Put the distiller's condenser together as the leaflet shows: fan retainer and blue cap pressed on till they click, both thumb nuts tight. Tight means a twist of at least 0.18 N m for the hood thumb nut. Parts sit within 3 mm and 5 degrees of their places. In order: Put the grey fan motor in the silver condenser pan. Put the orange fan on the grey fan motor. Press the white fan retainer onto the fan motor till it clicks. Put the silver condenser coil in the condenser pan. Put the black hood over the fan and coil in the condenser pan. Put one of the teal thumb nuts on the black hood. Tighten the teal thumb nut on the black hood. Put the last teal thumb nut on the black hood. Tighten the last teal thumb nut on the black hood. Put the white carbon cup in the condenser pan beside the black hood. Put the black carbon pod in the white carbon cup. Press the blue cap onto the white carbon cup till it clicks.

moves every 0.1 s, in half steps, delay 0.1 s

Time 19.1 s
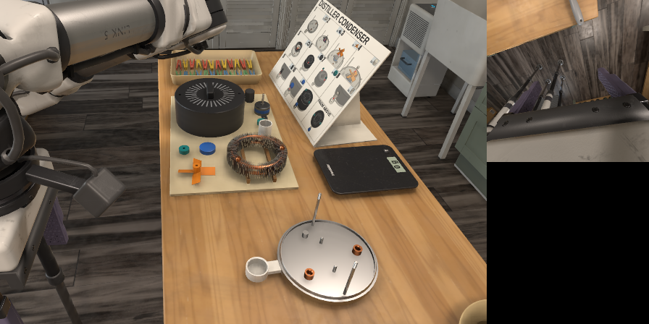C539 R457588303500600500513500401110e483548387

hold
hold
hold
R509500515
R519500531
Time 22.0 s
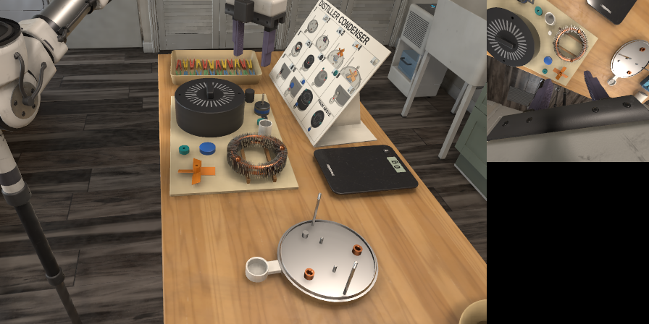C539 R509588443500600500580500439060e429559473

R529518625502478499500
R529528623502478499500
R529540618500482500500
R528554612500486500500
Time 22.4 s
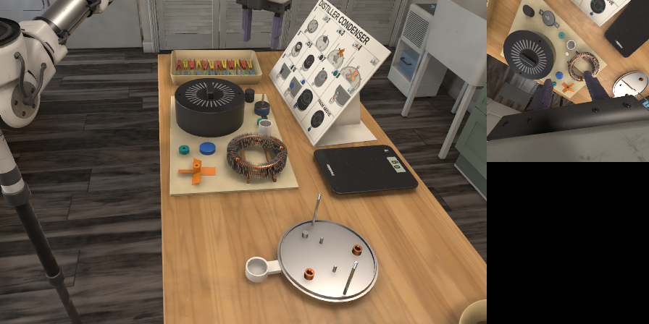C539 R514591470500600500588500453060e429562474

R525572601502490499500
R522588588502494499500
R520602569
R516610551
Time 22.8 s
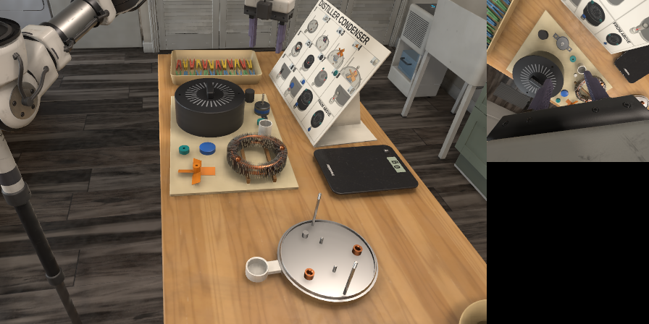C539 R518606492500600499592500461060e433569475

R511604530
R507590514
R505564503
R502540499500498500500
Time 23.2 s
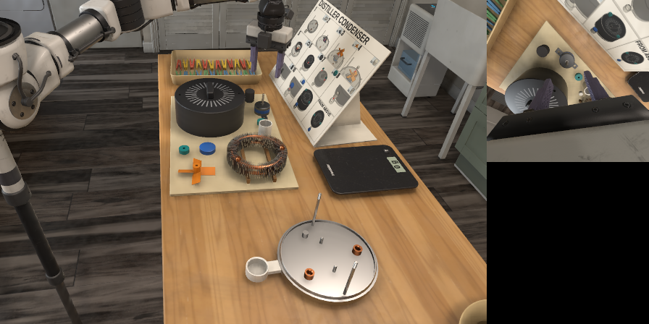C539 R520627501500600500592500461060e435580476

R502516499
hold
hold
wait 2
R500514500
